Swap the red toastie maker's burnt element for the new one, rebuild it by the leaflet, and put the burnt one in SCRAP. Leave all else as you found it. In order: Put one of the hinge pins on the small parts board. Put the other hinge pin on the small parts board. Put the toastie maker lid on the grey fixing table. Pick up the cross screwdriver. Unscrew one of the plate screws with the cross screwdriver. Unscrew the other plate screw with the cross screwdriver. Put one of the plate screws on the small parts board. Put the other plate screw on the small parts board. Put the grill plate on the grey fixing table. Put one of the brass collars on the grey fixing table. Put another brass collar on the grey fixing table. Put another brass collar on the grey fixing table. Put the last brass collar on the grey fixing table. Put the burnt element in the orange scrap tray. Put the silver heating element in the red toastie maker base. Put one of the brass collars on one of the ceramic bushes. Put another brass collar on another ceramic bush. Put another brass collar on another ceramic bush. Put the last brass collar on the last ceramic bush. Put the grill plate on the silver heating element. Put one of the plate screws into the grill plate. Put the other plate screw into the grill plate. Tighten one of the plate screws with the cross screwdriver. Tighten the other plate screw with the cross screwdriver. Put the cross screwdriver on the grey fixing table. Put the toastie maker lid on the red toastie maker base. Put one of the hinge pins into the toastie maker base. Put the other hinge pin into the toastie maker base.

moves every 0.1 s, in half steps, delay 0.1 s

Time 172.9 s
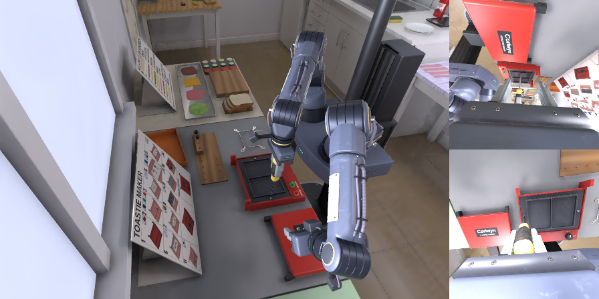C544 R536672401499600498470501595029e563597474 L544673349485571569402500478056e568603380

R497508504500438498500
R497508504500436498500
R501508504500438500500
R503506505500438502500
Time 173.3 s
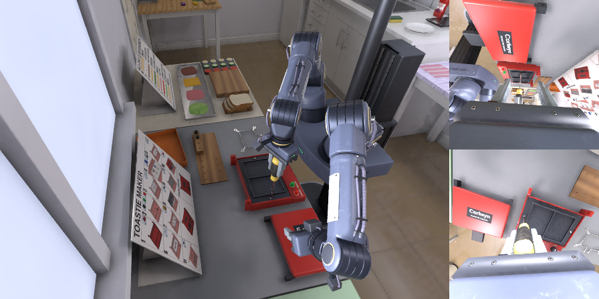C544 R535672401500600499432501573029e560598475 L544673349485571569402500478056e568603380

R503508505500438502500
R502508502502438500500
R502508502502438500500
R501508506500438500500
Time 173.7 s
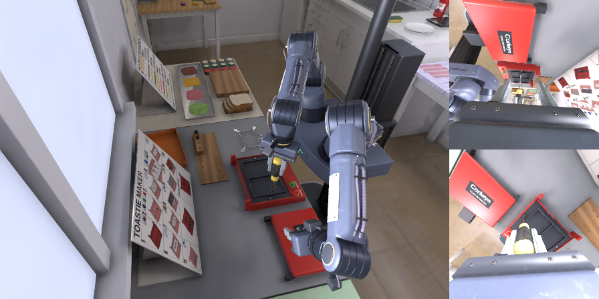C544 R536672401500600499408500538029e557598476 L544673349485571569402500478056e568603380

R501508506500438500500
R497508506500436498500
R502508502502436500500
R502508502502438500500
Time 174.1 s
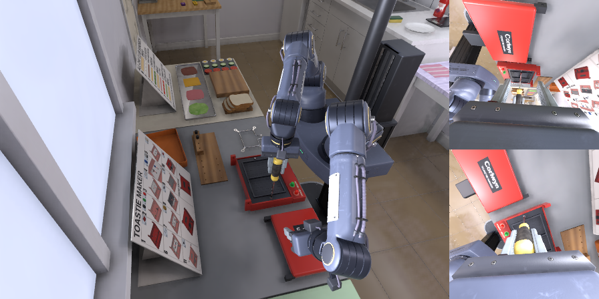C544 R535672401501600498400501496029e554599477 L544673349485571569402500478056e568603380

R502508502502438500500
R501508506500438500500
R501508506500438500500
R501508506500436500500
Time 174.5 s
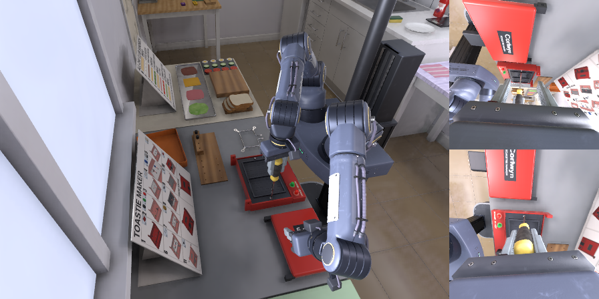C544 R536672401500600499411500455029e552600478 L544673349485571569402500478056e568603380

R502508502502436500500
R500508502502436500500
R502508502502438500500
R501508506500438500500
